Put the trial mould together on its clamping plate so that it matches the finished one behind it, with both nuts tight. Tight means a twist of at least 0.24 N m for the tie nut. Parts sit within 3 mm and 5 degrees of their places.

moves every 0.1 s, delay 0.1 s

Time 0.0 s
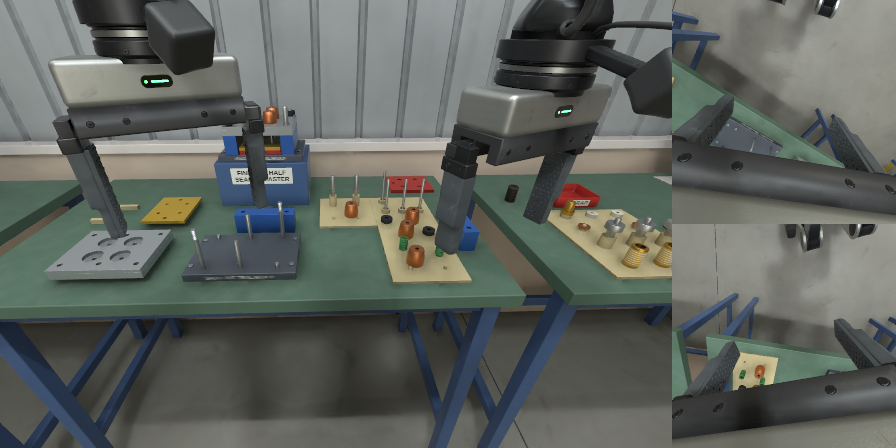C531 R534542313500600500410500457110e600498285 L463537312500600500410500456110e416494258 E474531

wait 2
R501500500500502500500
R503500501500505501500
R504500502500507502500
R506501503500510502500e505504495
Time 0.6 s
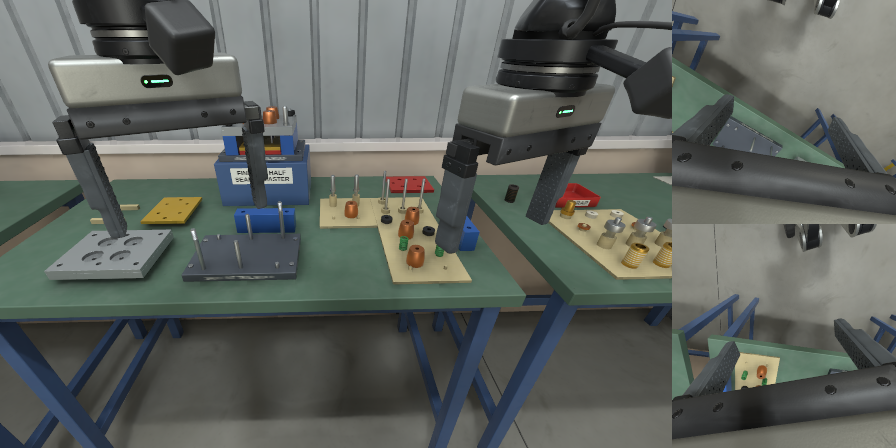C531 R535542313499600500408499461110e602500285 L463537312500600500410500457110e416494258 E474531

R507501504500513502500e506504494
R508501504500516503500e507507494
R509502504499518503500e509509493
R510503504498520504500e510511493
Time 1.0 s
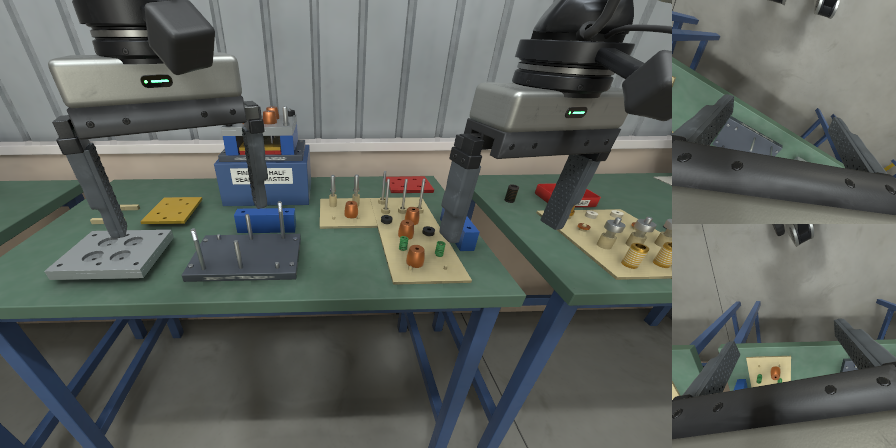C531 R538543315495600500402495482110e605503282 L463537312500600500410500456110e416494258 E474531

R511503504498522505500e510513493
R510505504497524505500e511516494
R510506504496525505500e510517495
R509507505495526505500e510518495
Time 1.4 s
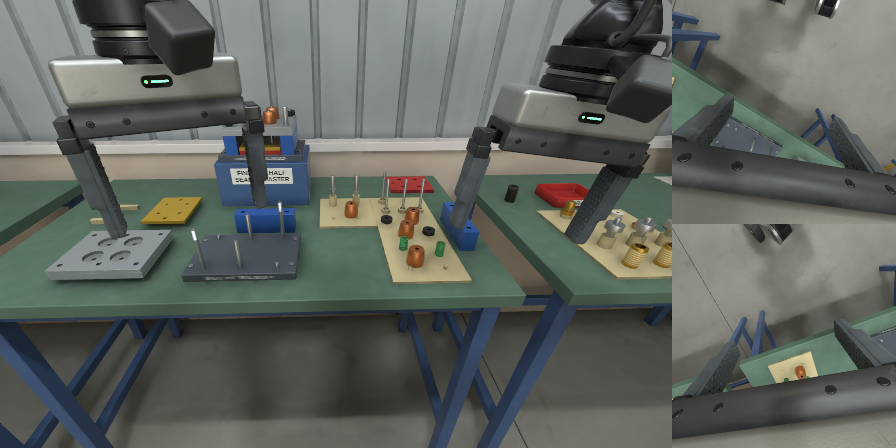C531 R543545317487599499402488517110e609510280 L463537312500600500410500457110e416494258 E474531

R507508505495527506500
R505510504493528506500e508521498
R503511504492528506500e506522501
R500511504491527505500e504523505
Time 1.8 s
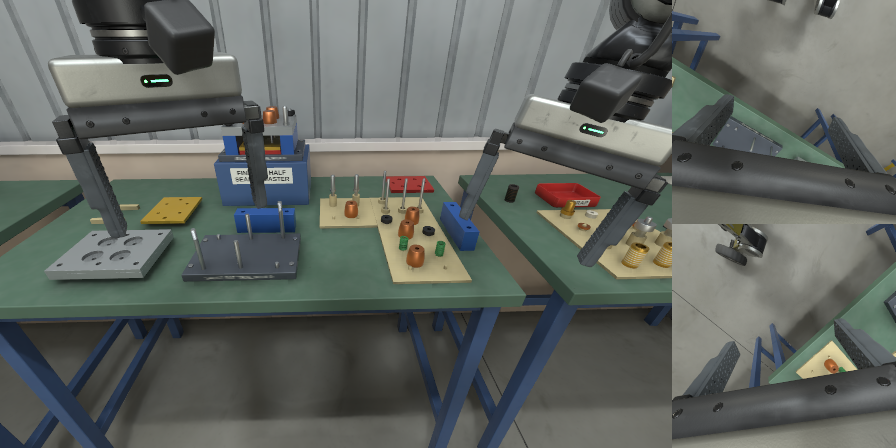C531 R546549319477597497419483556110e613519279 L463537312500600500410500457110e416494258 E474531

R497512504490527505500e502523507
R494513504489527504500e501522508
R491512504488526503500e499520511
R489511504488525502500e497519514
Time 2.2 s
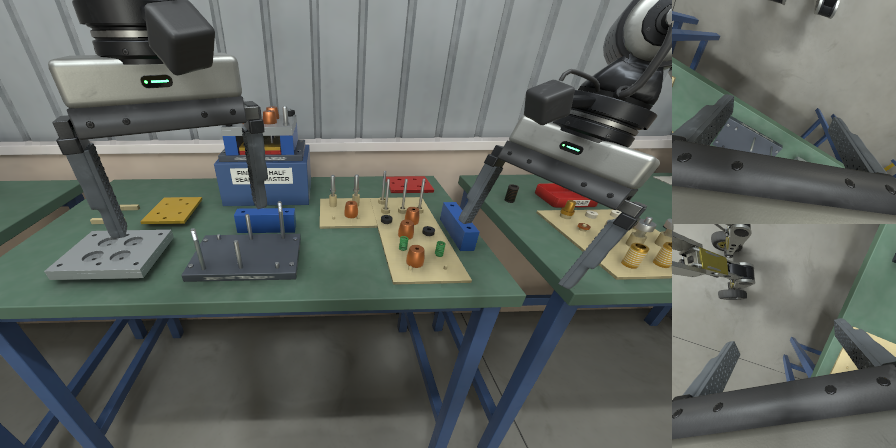C531 R544554320468595493450490586110e613528282 L463537312500600500410500456110e416494258 E474531

R487511504488524500500e496517516
R485510503488523499500e493514517
R483509503488522498500e491512518
R483507502489522497500e489510519
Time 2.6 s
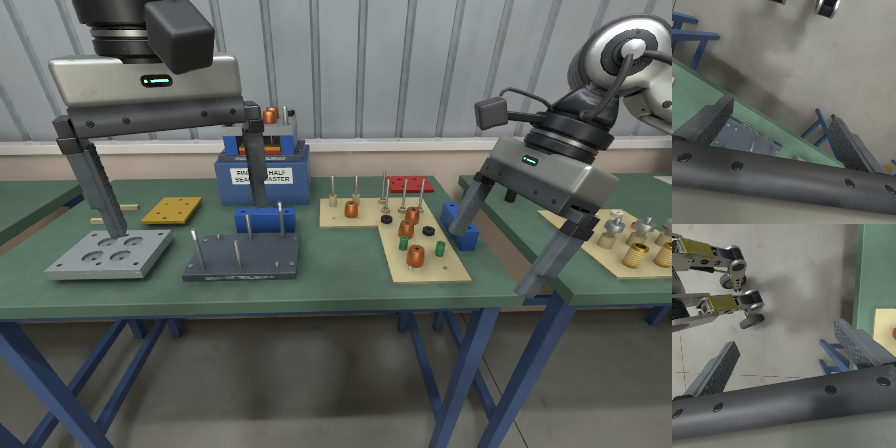C531 R538559322465593488484507598110e610535290 L463537312500600500410500456110e416493258 E474531

R483506502490521495500e489503518 Le500499500
R483506502491521493500e487499518
R482504503492523492500e486495520 Le501499500
R485504503493521491500e487492517 Le502500500
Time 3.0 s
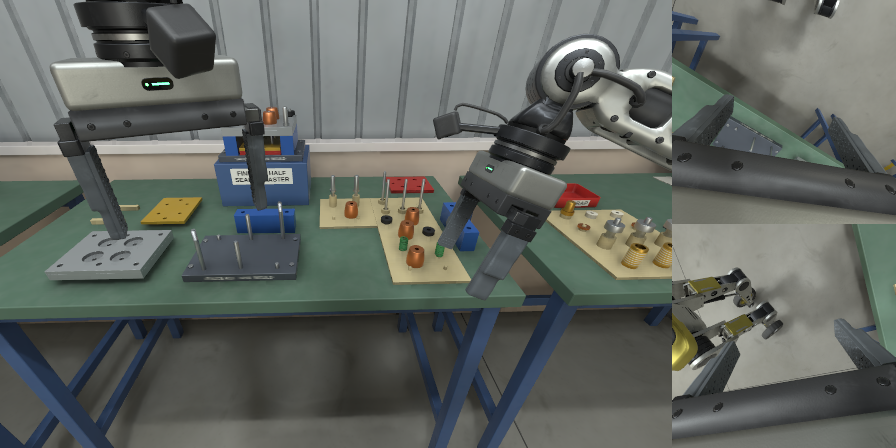C531 R530562323468594485517521596110e605536298 L463538312500600500410500457110e416494258 E474531

R488503503495520491500e487492515
R490501503496520491500e487488513
R492501503498519491500e488486511
R494500504499518491500e488486510
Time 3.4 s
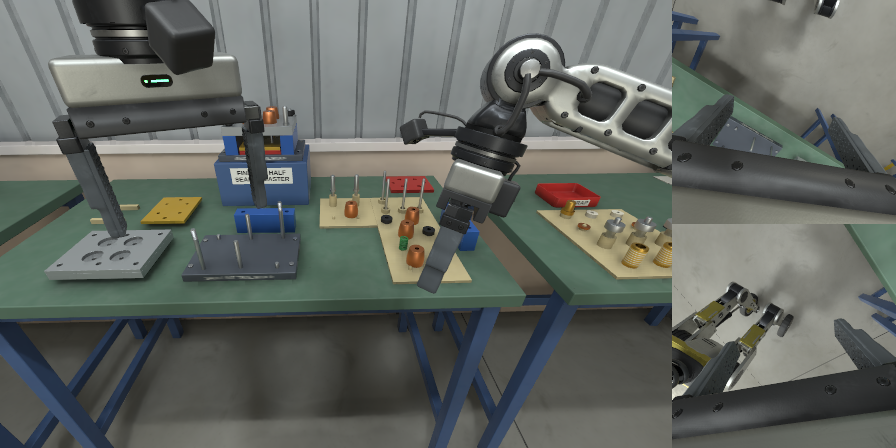C531 R525562324477596486548523585110e600531304 L463537312500600500410500457110e416493258 E474531

R495500504500518491500e491487508
R497499505501518491500e490485507
R499499504502517492500e492484504
R500498505502515493500e493486503
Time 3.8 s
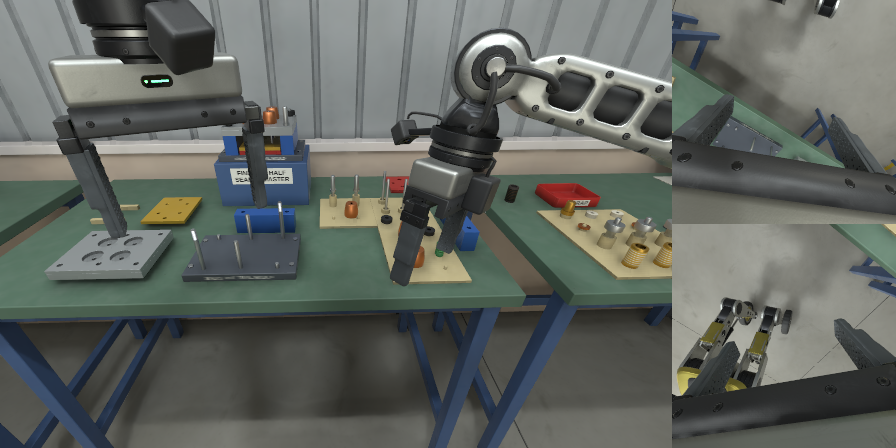C531 R523562326488599492572515568110e596524307 L463537312500600500410500457110e416493258 E474531

R501498505502514494500e494487502
R502498504503512494500e495488501
R502498504503511495500e495490501
R502498503502509496500e496490500
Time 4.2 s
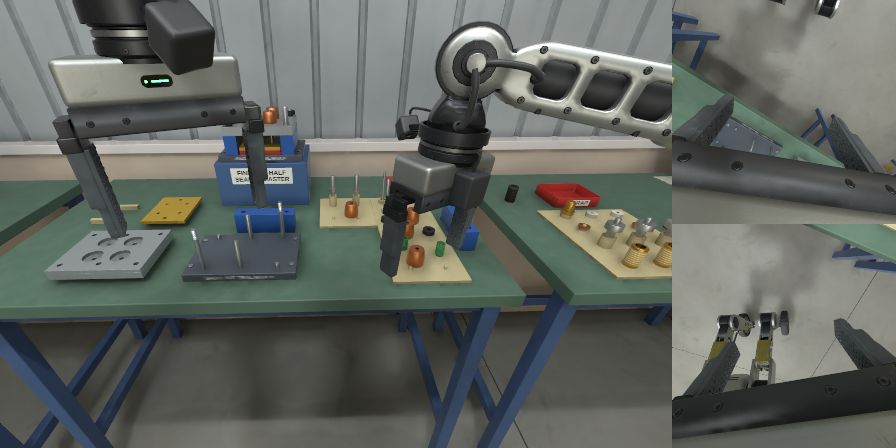C531 R524561328496600497585505553110e593519307 L463537312500600500410500456110e416493258 E474531

R502498503502507497500
R501499502501505498500
R501500501501503499500
hold
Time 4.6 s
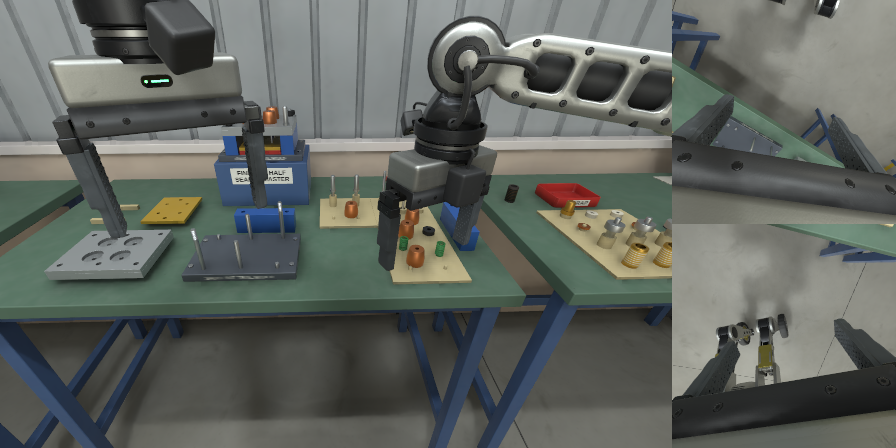C531 R525561329500600500590500544110e592517307 L463537312500600500410500457110e416493258 E474531

R500500500500500500500
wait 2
E501501
E514512
E541533
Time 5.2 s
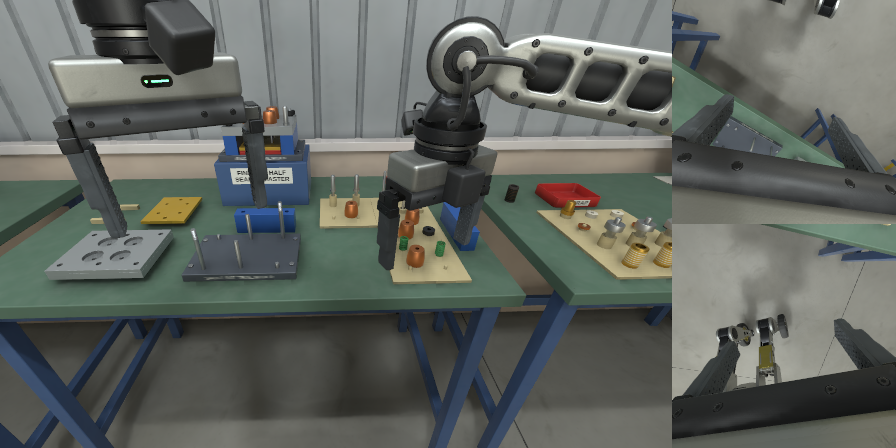C531 R525561329500600500590500543110e593517307 L464537312500600500410500457110e416493258 E475531

E570557
E588571
E584568
E559547
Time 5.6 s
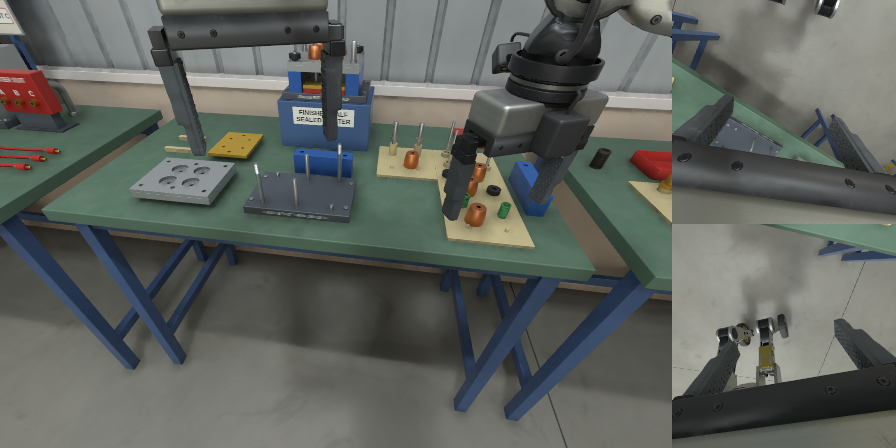C545 R553555319500600500599500516110e612512278 L489532319500600500401500484110e429488282 E491545

hold
hold
hold
hold
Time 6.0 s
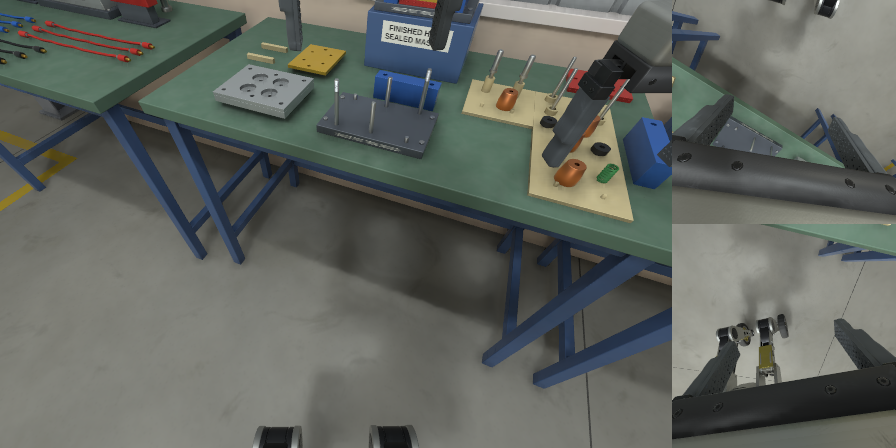C551 R566553310500600500600500500110e618509261 L503530321500600500400500500110e437485293 E500552

hold
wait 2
B503500495
B509500485
B516500472
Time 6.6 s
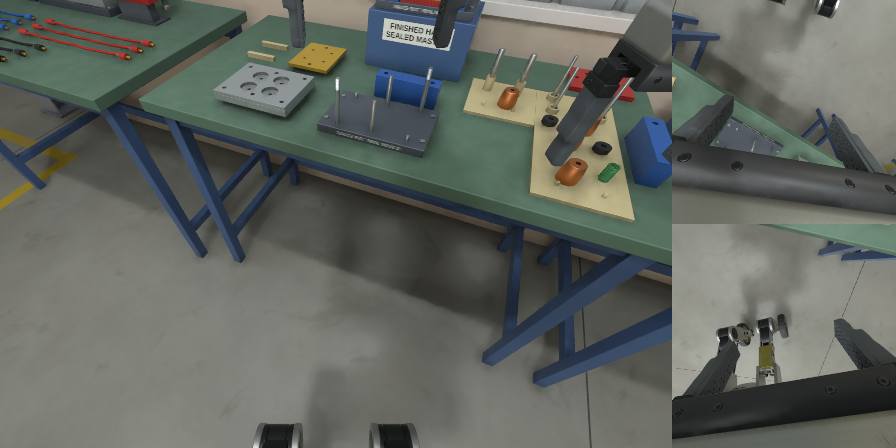C551 R566553310500600500600500500110e618509262 L503529321500600500400500500110e438485293 E500552

R501500501 B523499459
R501500500 L501500501 B529498448
B534498440
B538498433
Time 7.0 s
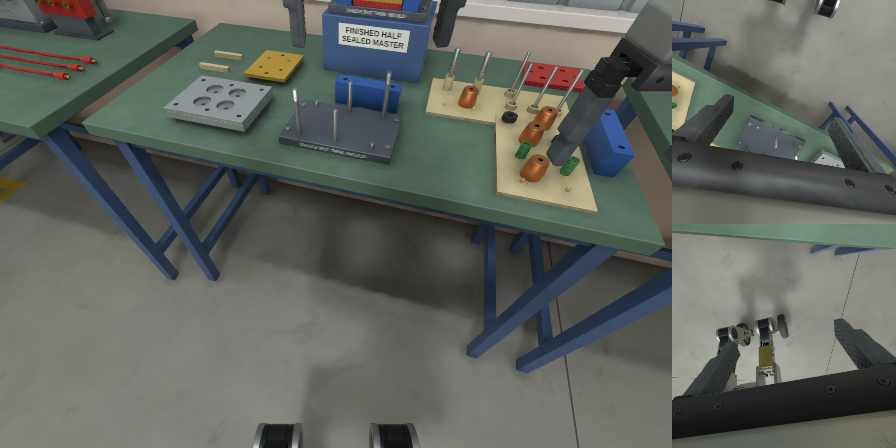C552 R566553310500600500600500500110e618509261 L503529321500600500400500500110e438485293 E500552

L501501500 B540498428
B542497425
R501500499 B542497425
B541497427
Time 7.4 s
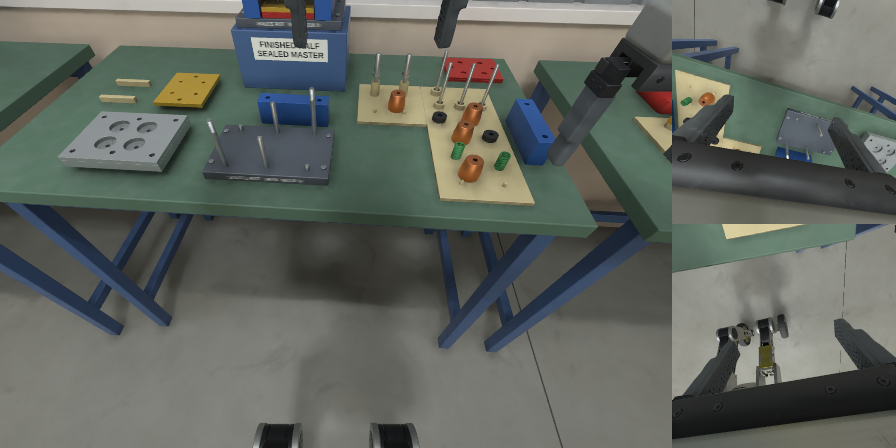C552 R566553310500600500600500500110e618509261 L504530321500600500400500500110e438485293 E500552

B539497431
R500500500 B535498437
B530498445
L499499499 B525499455
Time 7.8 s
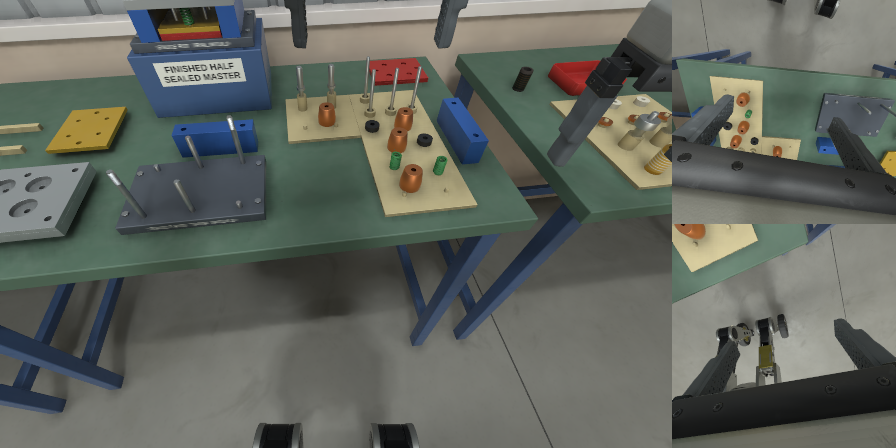C552 R566553310500600500600500500110e618510261 L504530321500600500400500500110e438485293 E500552

B519499467
R499500500 B511500479
L499500499 B505500492
R499499499 B507500503
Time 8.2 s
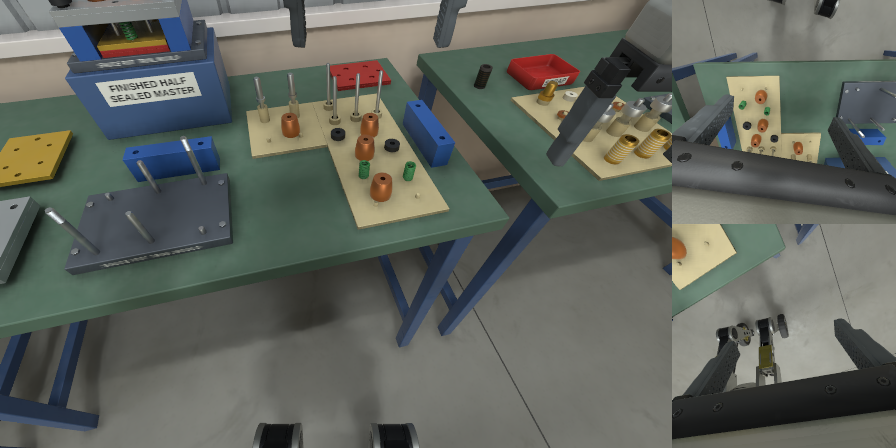C552 R566553310500600500600500500110e618509261 L503530321500600500400500500110e438485293 E500552

L499500500 B517500512
B531501519
B543501526
R499501503 L499501502 B552501531
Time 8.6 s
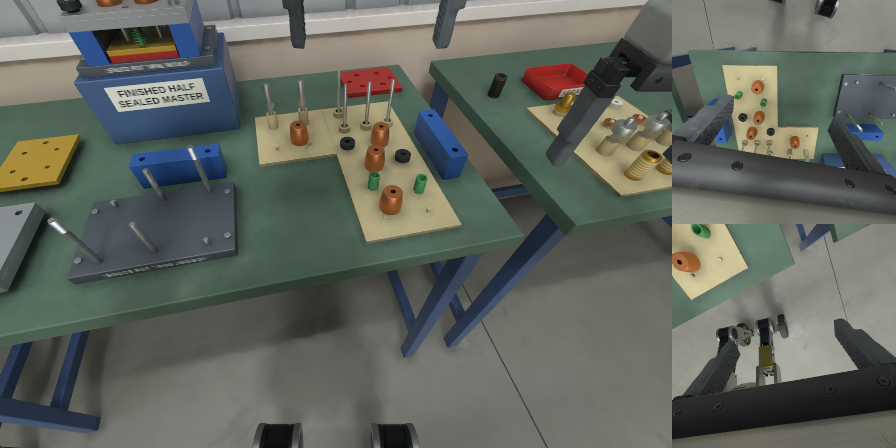C551 R566553310500600500600500500110e618509261 L503529321500600500400500500110e438485293 E500552

B558502535
B562502537
R499500500 L499500501 B563502538
B561502537
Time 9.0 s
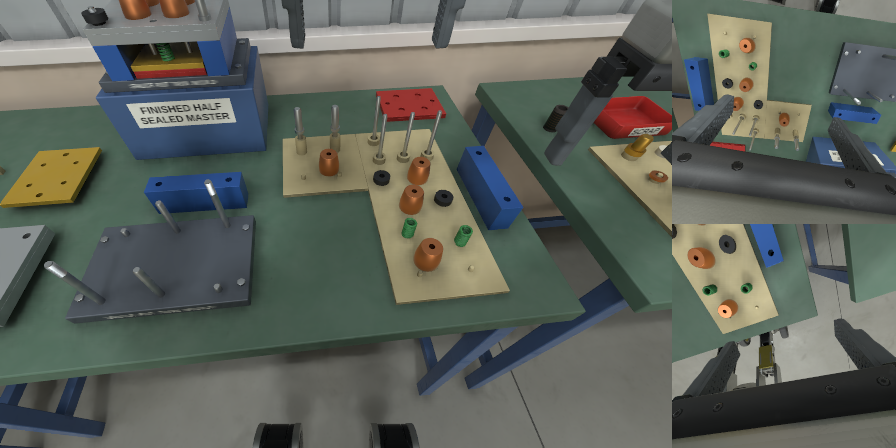C552 R566553310500600500600500500110e618509261 L503530321500600500400500500110e437485293 E500552

B556502535
B549502531
B540501525
B529501518
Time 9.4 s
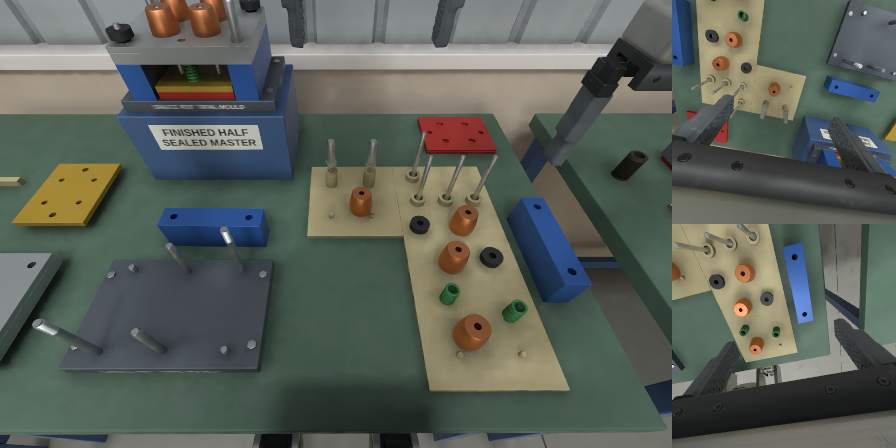C552 R566553310500600500600500500110e618509261 L503530321500600500400500500110e438485293 E500552

R501499498 L501499498 B517500510
R501499498
hold
hold
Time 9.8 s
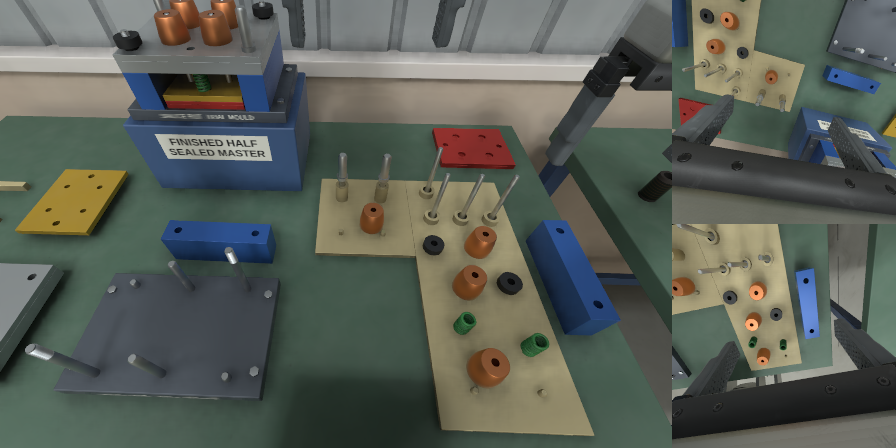C552 R566553310500600500600500500110e618509261 L503529321500600500400500500110e437485293 E500552

hold
hold
hold
hold
R500502513502500500460
